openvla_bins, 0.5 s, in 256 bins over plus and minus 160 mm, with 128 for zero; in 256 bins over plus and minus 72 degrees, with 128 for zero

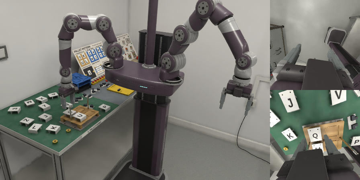R -409 89 1411, -4 90 43, 48 -36 80, 62. L 438 83 1017, -4 90 43, -88 -24 42, 94. Base. Camera 817, 4 -90 -43

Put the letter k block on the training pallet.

128 122 125 128 128 128 168 128 128 128 128 128 128 255 128 128 128
